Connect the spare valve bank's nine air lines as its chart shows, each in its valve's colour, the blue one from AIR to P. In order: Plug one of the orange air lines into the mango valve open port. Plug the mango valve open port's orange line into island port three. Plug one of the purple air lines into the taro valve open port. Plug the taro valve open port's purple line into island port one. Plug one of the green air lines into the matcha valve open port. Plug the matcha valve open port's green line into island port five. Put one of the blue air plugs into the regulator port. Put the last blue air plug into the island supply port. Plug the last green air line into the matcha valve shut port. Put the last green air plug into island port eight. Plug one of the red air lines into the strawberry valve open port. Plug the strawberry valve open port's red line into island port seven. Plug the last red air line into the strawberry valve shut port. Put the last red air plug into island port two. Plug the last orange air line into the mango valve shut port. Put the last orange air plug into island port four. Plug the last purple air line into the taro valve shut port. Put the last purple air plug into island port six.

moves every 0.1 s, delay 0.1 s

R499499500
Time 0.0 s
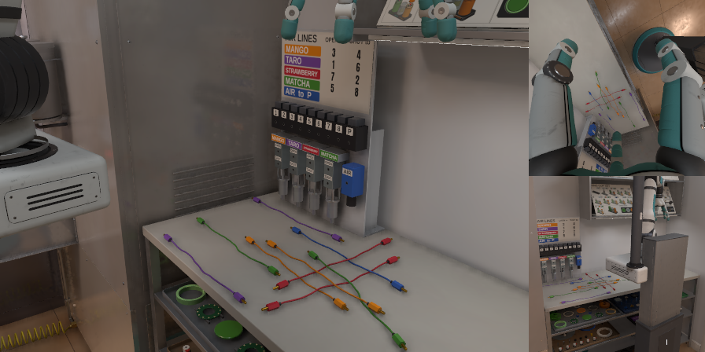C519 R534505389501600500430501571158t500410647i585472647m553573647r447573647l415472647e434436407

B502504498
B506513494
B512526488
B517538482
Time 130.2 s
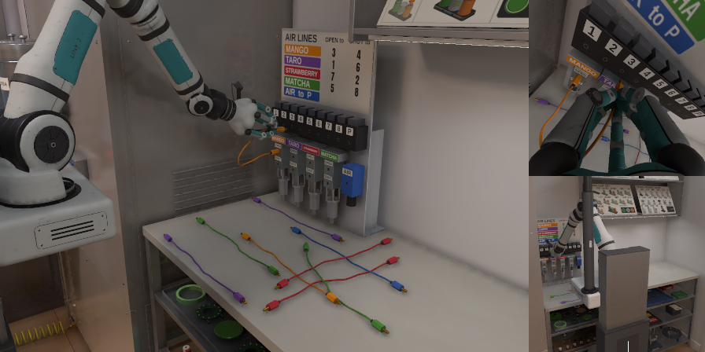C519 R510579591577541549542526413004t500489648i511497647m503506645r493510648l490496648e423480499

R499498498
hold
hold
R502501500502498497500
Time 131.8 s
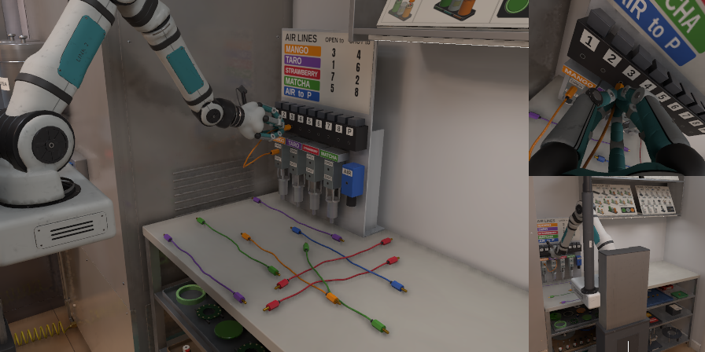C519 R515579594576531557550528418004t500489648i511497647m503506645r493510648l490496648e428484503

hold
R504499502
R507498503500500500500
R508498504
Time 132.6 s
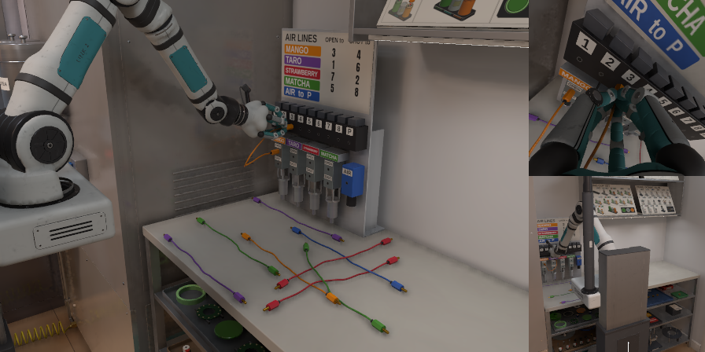C519 R517579596575533557550528418004t500489648i511497647m503506644r493510648l490496647e430485503

Rm499495499
Rm499493499
Rm498492498l515508489
R508499505m498491498l515509489
R505499503m499491497
R502499501m499491496l515510489
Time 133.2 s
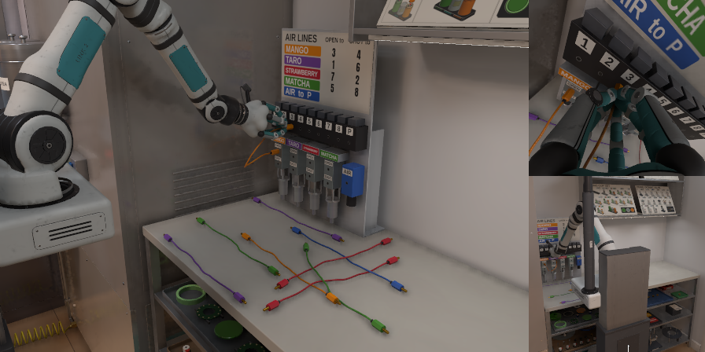C519 R517579596576533556549528417002t500489648i511496647m502504645r492508647l490496647e430485503

R499499498
R496499497m501500499l506503497
R496499497m501500498
Rm500500499
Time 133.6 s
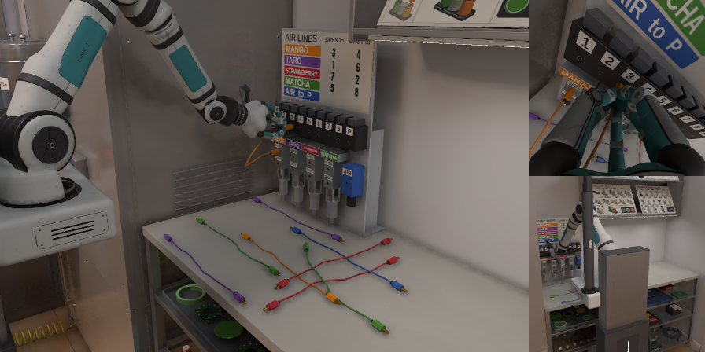C519 R517579596576533557549528418002t500489648i511496647m502504645r493509647l490496647e429484503

hold
R498498497
Rt500494499i508497500m505507501r497504500l492498501
Rt500489499r495507501
Rt500489499i508497500m505507501l492498500
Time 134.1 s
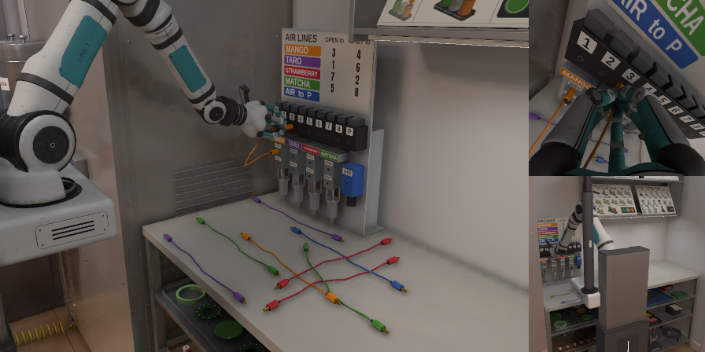C519 R516579596576533557550528418005t500488648i513496647m504506644r493510647l489496647e429484503

Rt500488498i508497500m505507500r495507500l492498500
Rt500485500i508498499m505507500r495507500l492498500
Rt500487500i508498499m505507499r495507499l492498499
R500499498i509497499m506508500r495507499l492497499
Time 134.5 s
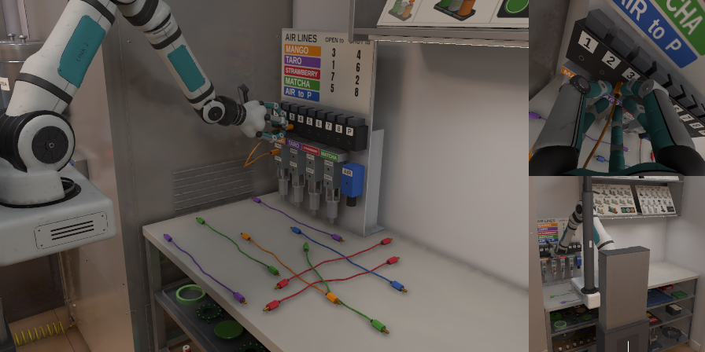C519 R516579595576533557550528418030t500471646i522493647m510515645r487518647l479493647e428484503

Ri510496500m507509502r495507499l492497499
Rm508511502r494508500l490497500
hold
hold
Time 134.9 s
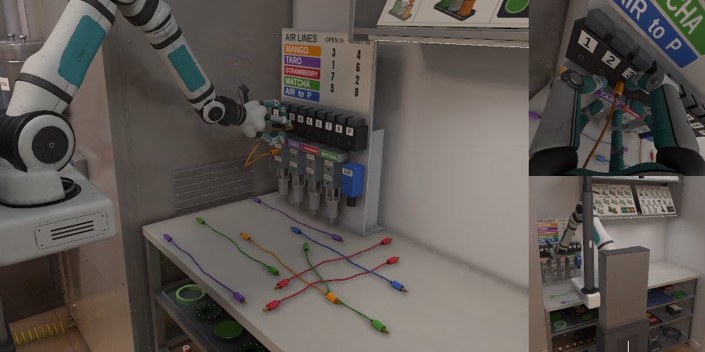C519 R516579595576533557550528418051t500463647i533489646m518525646r481526646l469490646e428484503

R494496494
R489494490
R486493489
R485494488
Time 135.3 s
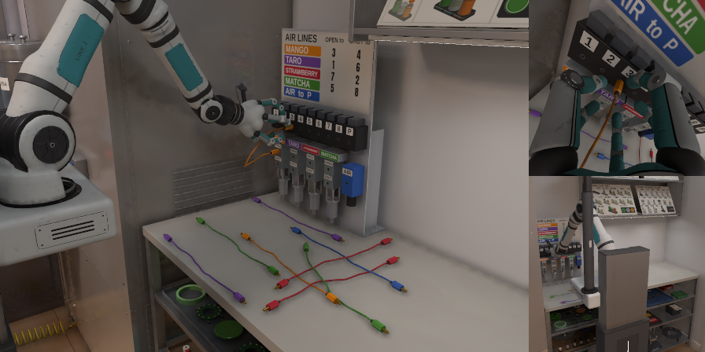C519 R514578593576533557550528418057t500463647i535488646m521530646r479530647l465489646e427482501

R479496484
R473498479
R470498476
R469499476
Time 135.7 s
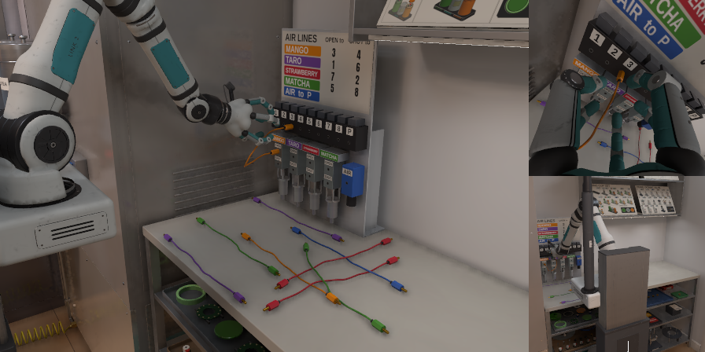C519 R504577587575533557550528418058t500463647i535488646m521530646r478530647l465489646e422478496

R469499477
R470499478
R475499480
R481500485
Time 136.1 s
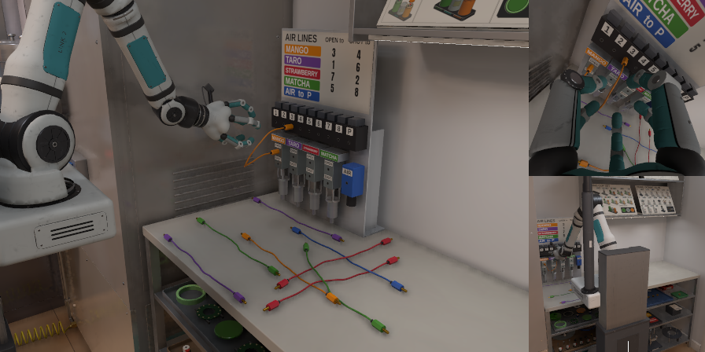C519 R491576577576533557550528418058t500463647i535488646m521530646r478530647l465489646e415473489

R490500491
hold
hold
hold
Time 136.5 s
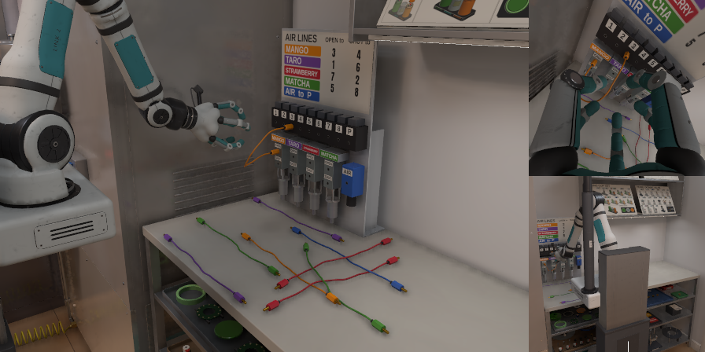C519 R486577573576533557550528418058t500463647i535488646m521530646r478530647l465489646e412472486

R496502496503503505500t500494498i532490504m503504498r497504498l468489504
R491507493507507510500t500498494i578475483m501502494r499502494l422475483
R487512491510512516500t500503490m499498490r501498490l429477480
R484515489513516520500t500508489m496494489r504494489
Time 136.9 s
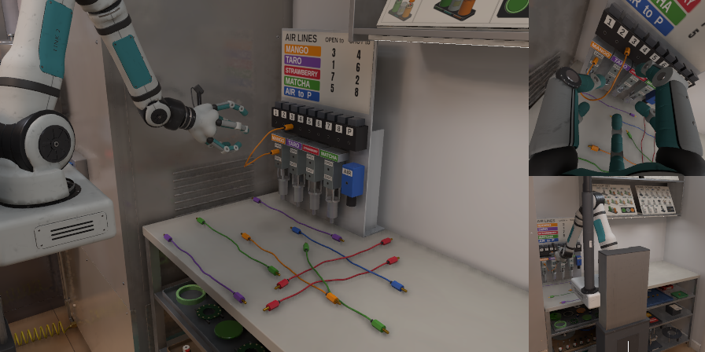C519 R484578572576536555543535417062t500460644i569477651m523531644r477531644l430478651e411472486

R482516488515518521500t500509492m495493492r505493492
R483516488515519521500t500508496m494492496r506492496
R483516488514519520500t500506499m494492499r506492499
R483516488514520519500m497496500r504495499
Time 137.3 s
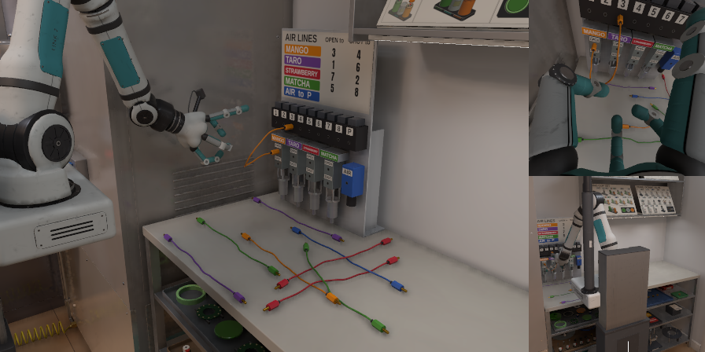C519 R477586567575549544506561421042t500471633i612463630m517524633r483524633l388464629e409471486

R483517489514521519500t500503500m498497500r502497499
R484516489514521519500t500503500
R484516489513522518500t500497501
R485515488513523517500t500501497i498501501m497496497r503496497l503501502
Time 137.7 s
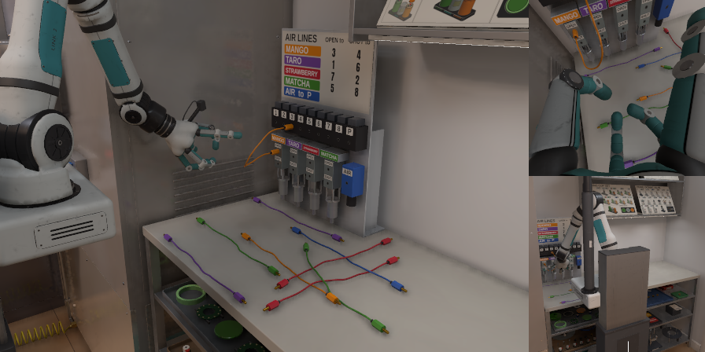C519 R469594563571562533465572440031t500475633i612463630m513519633r487518633l387464629e407471487

R485515489513523516500t500502500i501500499m500499500r500499500l500499500
R485515489512524516500t500505498i501500500m499498499r501499499l501500500
R484515489512525515500t500507497i496501503m497496498r502497498l504501504
R485515489512525514500t500501501i500499500m501501501r499501501l499500499
